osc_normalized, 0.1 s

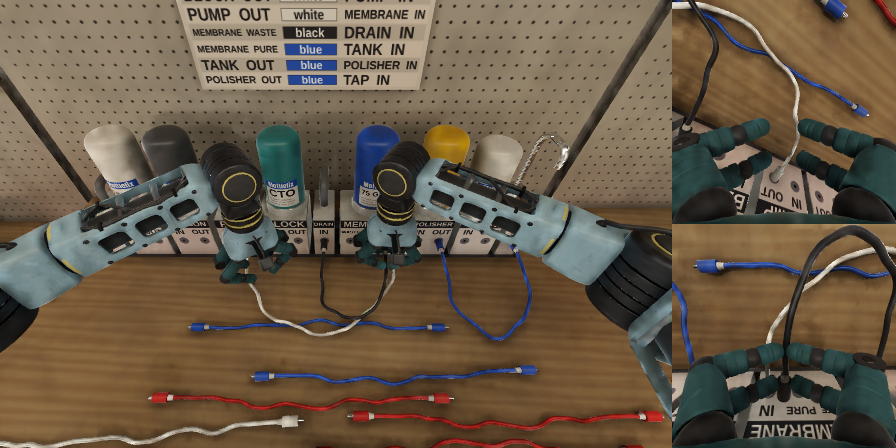R 513 -97 83, 2 -1 -100, 2 100 -1, 1, tips 19 -8 109, 19 10 109, -19 13 108, -19 -13 108. L 480 139 99, 1 -1 -100, -50 86 -1, 23, tips 19 19 109, 19 -20 109, -19 -19 109, -19 20 109. Base. Head 0 45. Camera 136 0 569, 71 0 -71, 0 -100 0

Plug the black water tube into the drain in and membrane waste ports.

[0.004, 0.041, -0.003, 0.000, 0.000, 0.010, 1.00, 0.000, 0.000, 0.000, 0.000, 0.000, 0.000, 0.000, 0.000, 0.000, 0.000, 0.000, 0.000, -0.027, 0.049, -0.003, 0.006, 0.003, 0.095, 0.60, 0.000, 0.000, 0.000, 0.000, 0.000, 0.000, 0.000, 0.000, 0.000, 0.000, 0.000, 0.000, 0.000, 0.000, 0.000, 0.000, 0.000]
